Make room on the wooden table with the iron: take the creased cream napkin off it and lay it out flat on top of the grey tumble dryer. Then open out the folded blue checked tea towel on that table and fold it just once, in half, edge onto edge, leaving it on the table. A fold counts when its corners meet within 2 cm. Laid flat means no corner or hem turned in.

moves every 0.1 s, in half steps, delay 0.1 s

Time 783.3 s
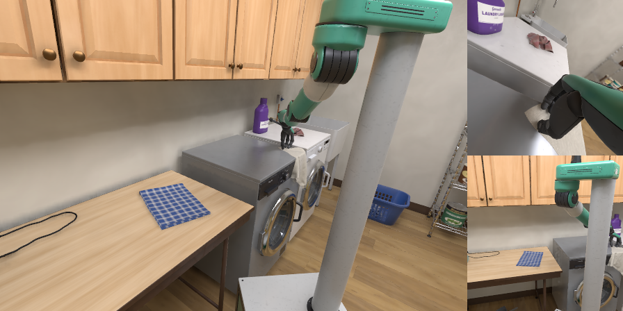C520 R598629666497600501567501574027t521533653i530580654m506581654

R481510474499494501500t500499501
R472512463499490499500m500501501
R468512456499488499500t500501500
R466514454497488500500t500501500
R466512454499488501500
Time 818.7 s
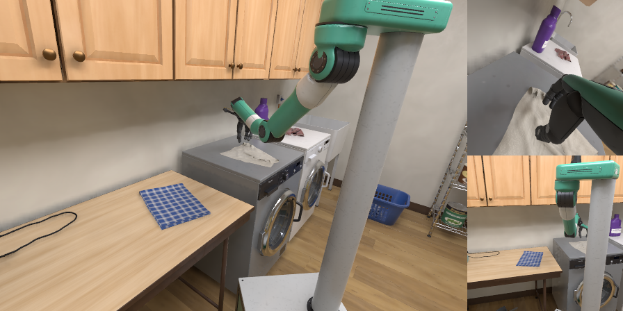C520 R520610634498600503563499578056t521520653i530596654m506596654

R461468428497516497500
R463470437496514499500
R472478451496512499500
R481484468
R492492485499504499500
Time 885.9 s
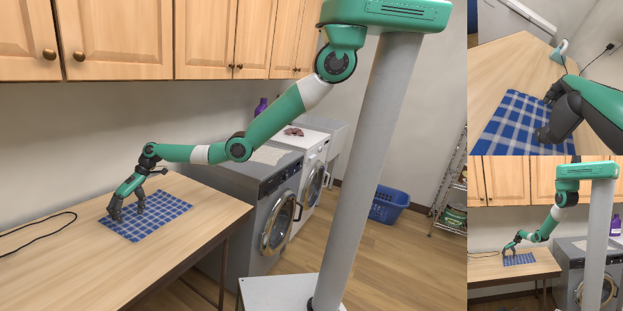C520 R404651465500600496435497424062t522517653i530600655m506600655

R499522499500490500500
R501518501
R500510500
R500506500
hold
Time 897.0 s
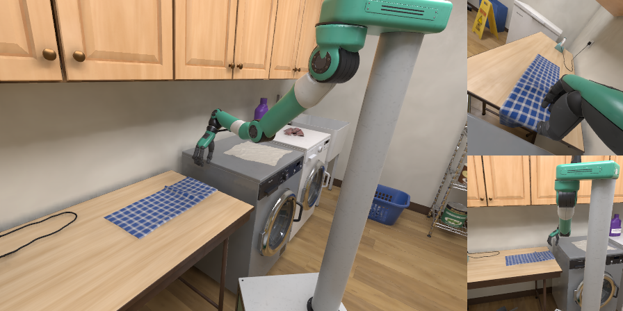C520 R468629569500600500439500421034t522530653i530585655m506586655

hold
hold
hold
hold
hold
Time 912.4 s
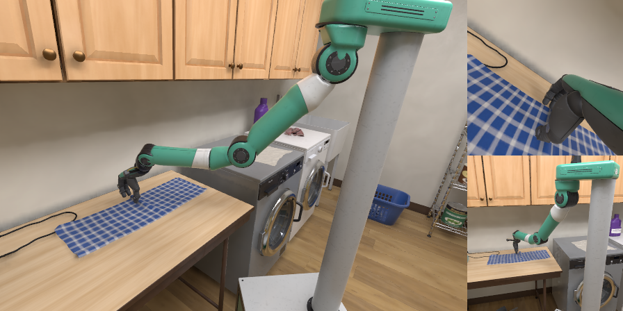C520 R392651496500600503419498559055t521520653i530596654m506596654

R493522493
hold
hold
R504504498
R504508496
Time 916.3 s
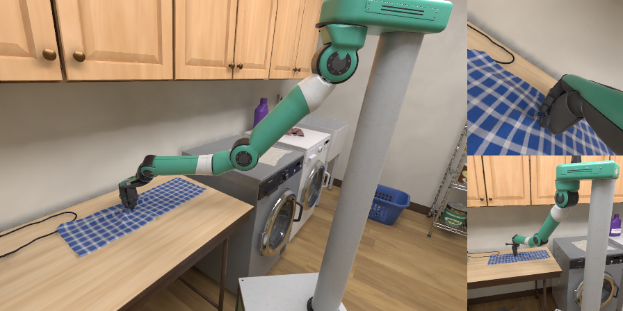C520 R394656492496600504419494559005t521546652i530571654m506572654

Rt503527488i499482492m501490496
Ri499483493m501492497
Ri500482493
hold
Rt504521491i500482492m500493497
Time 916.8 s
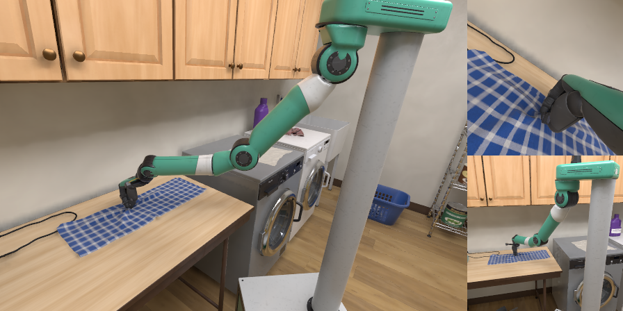C520 R394656492495600504419494559000t521554649i530567654m507567653

Rt504521491
Ri498482492m500492496
Rt504521491
hold
R500498500
R501484499t504521490i497481491
R503470497m500492496
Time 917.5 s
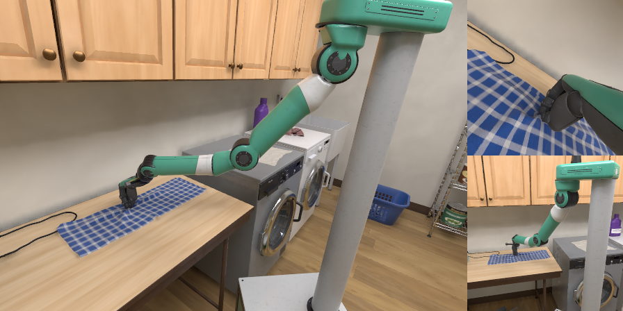C520 R394656492496600504419494559000t521556650i532567654m506565652

R506460497t504521490m500494498
R508456494497500500500m500495498
R511450491
R514450491496500499500i497480491
R514456491496500499500
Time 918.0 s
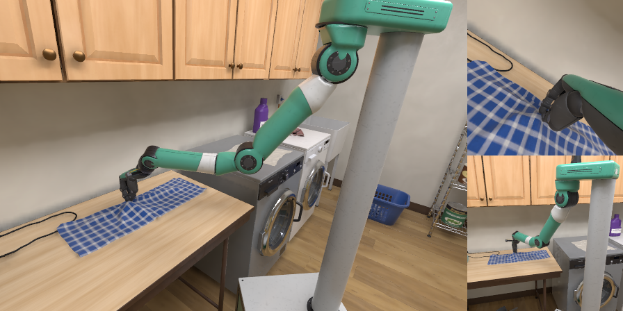C520 R397644490495600502419495559000t521556650i531567654m506562651

R511468494496500499500
R507486496
hold
hold
hold
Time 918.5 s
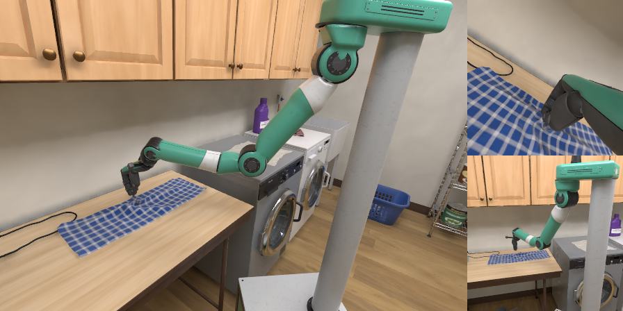C520 R399638489496600500419497559000t518556649i525567654m505563652

hold
R492506500501500499500
R484512499t505509496i503487495m500502500
R482514499501500496500t503484503i503509501m499514502
R482516499501500496500t503471503i503521501m498529503
R482518499503500497500t502469503i502525502m499524503
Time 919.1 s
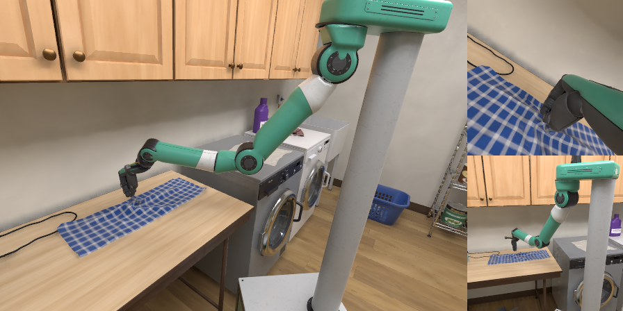C520 R395640489498600501419498559000t520550650i528570654m505571653

R487520499503500497500t500476501i502522501m501518501
R489522500i501511500
R490524502t500495500
R494528500500500500500
R497528500i500499500
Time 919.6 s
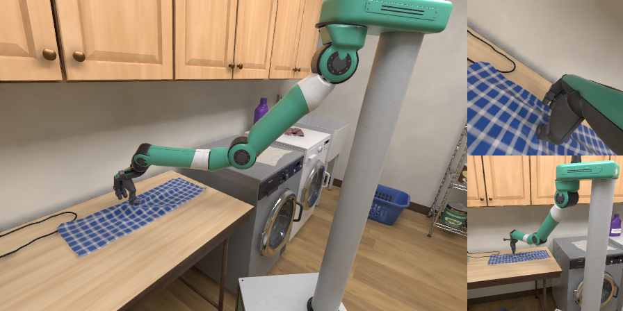C520 R392647489500600502419499559054t521521653i530595655m505595655

R497526500
R499522499t501501501m500499500
R500518500
R500514500
R500514500
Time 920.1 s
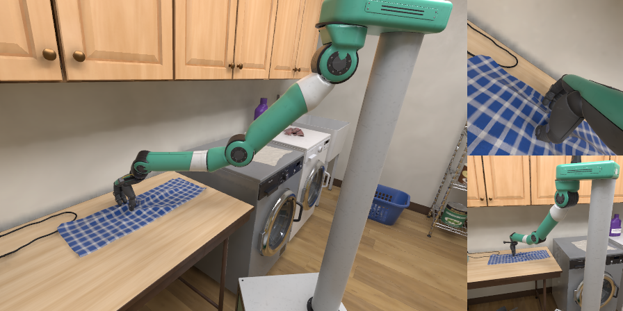C520 R392654489500600502419499559052t521522653i530594655m505594655

R500512500
hold
hold
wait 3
Rt500505500i500493500m500494500
hold
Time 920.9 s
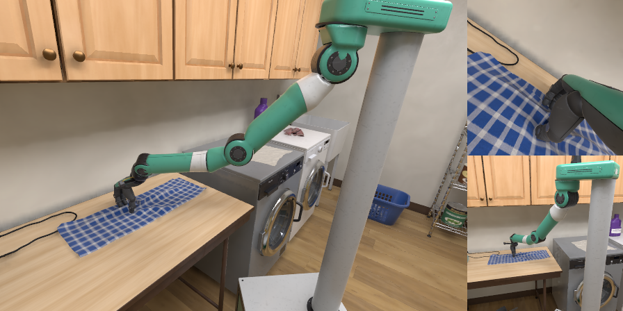C520 R392656489500600502419499559052t522522653i530594655m505594655

R500498500t500505500i500493500m500494500
Rt500505500i500493500m500494500
Ri500493500m500494500
Rt500505500i500493500m500494500
Rt500505499i500493499m500494499
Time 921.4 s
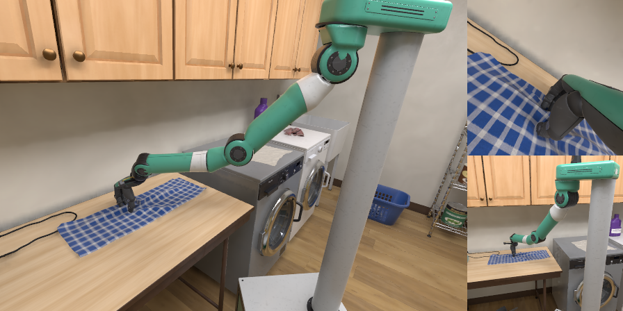C520 R392655489500600502419499559033t522529654i530582655m505584655

Rt500505499i500493499m500494499
Rt499505500i500493500m500494500
Ri500495500m500495500
Rt500503500i500495500m500495500
Rt500505500i500494500m500495500
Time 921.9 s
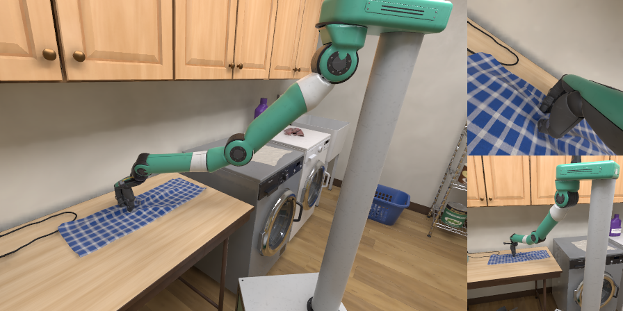C520 R392655489500600502419499559017t521536653i530573655m506575655

Rt500505500i500495500m500495500
Rt500505500i500494500m500495500
Rt500505500i500494500m500494500
Rt500505500i500494499m500495500
Rt500505500i500495499m500494500
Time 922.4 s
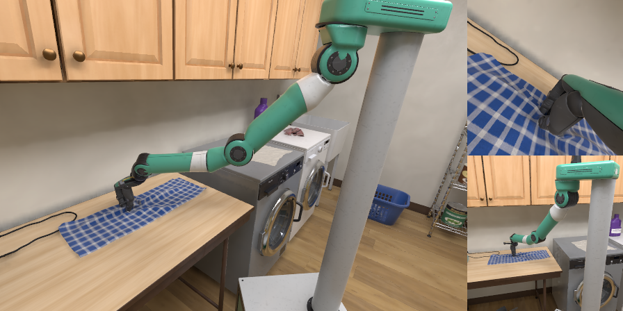C520 R392655489500600502419499559003t521542653i530565655m505567655

Rt500506500m500494500
Rt500507499
Rt500504499i500496499m500498499
Rt501516495i499488496m501494497
Rt503528490i498481492m501490495
Rt504536484i498475488m502488493
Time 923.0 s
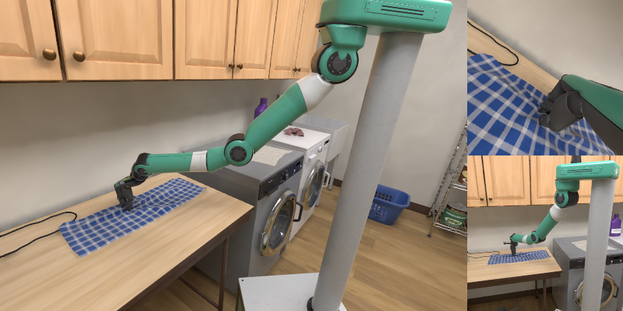C520 R392655489500600502419499559000t521545654i529564655m506561655

hold
hold
hold
hold
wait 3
R501488499
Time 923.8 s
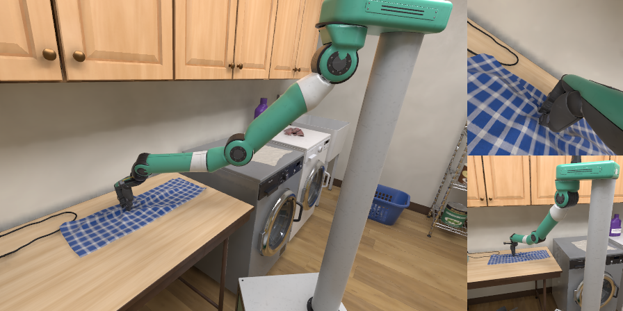C520 R392655489500600502419499559000t522545654i529563655m509561655

R503474497
R506468497
R508466497
R513462495
R515462492
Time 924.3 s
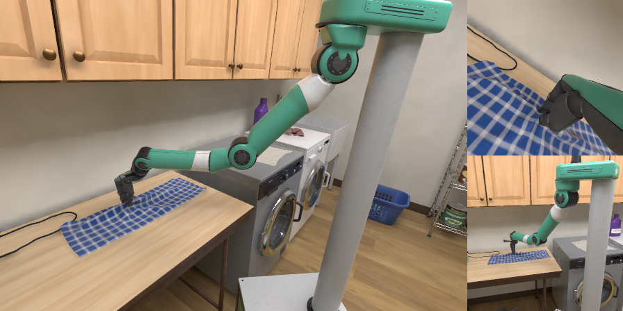C520 R394646488500600502419499559000t522545654i529563655m509561655

R515466492
R513470493
R507484496
R501494499
hold
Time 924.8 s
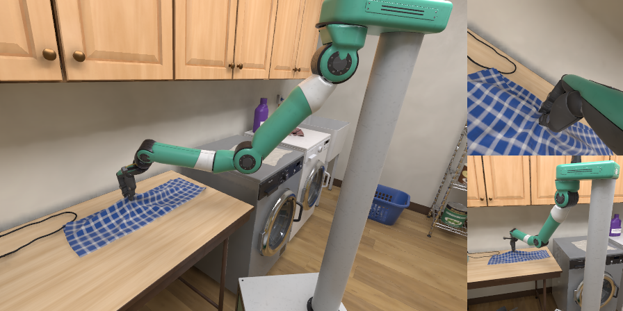C520 R396640486500600502419499559000t522545654i529563655m509561655

hold
hold
R507486496
R514470488
R521462484
R525462479
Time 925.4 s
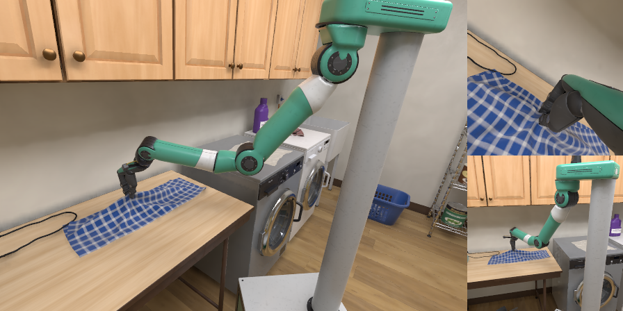C520 R399635484500600502419499559000t522545654i529563655m509561655

R528462477
R530466476
R533470476
R536476474
R539480471
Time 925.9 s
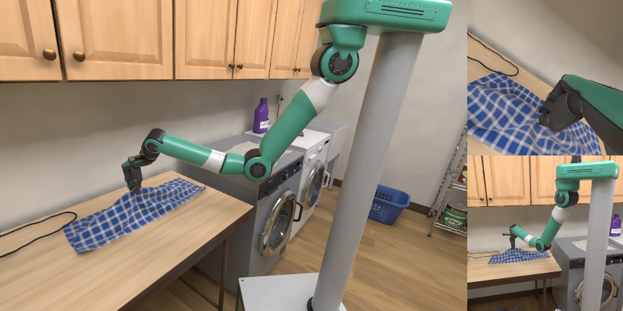C520 R408626477499600502419498559000t522545654i529563655m509561655

R540484472
R542486471
R540488472
R535490475
R528494479
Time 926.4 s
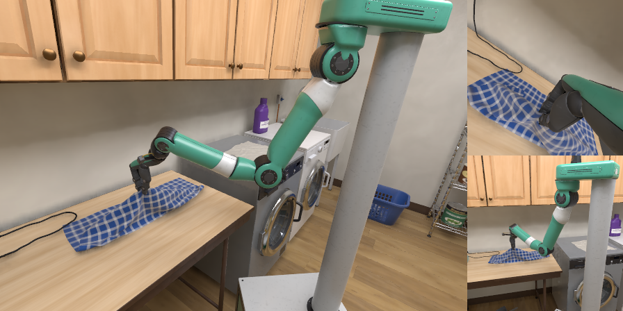C520 R419622469499600502419498559000t522545654i529563655m509561655

R515496490
hold
R500500500
hold
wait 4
R515504490
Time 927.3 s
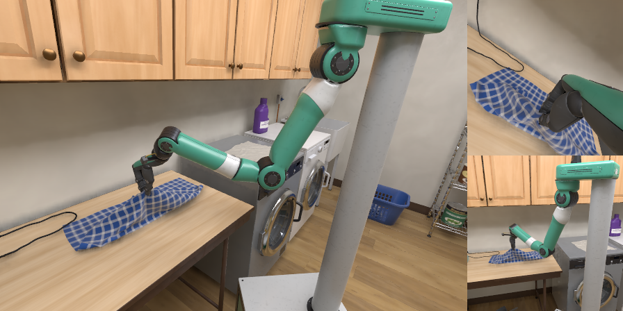C520 R421622468500600502419499559000t522545654i529563655m509561655

R532510478
R543514469
R551518466
R555518462
R555520462
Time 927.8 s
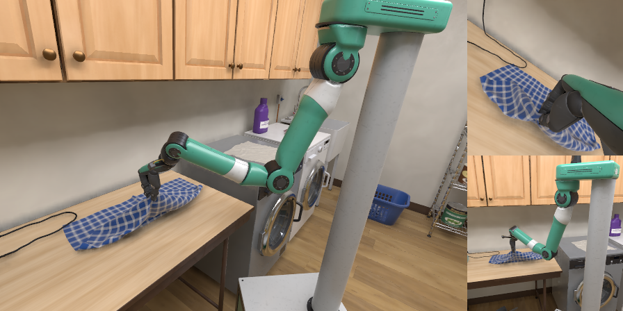C520 R432625460500600502419498559000t522545654i529563655m509561655

R551524463
R549528466
R544534470
R542540473
R536544474
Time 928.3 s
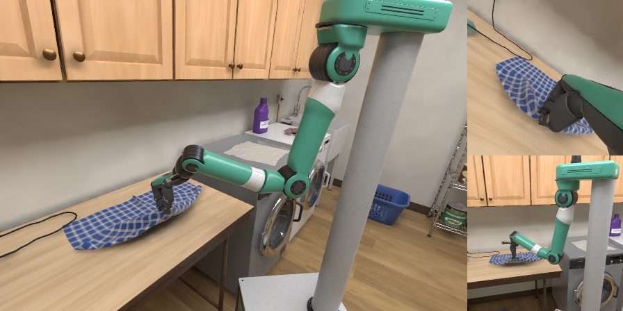C520 R445633451500600502419498559000t522545654i529563655m509561655

R533546476
R531548479
R528548482
R521542487
R514536491
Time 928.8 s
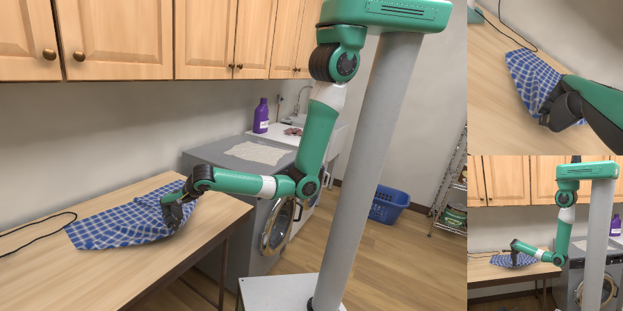C520 R454646445500600502419499559000t522545654i529563655m509561655

R508532494
R506526497
R501514499
hold
hold
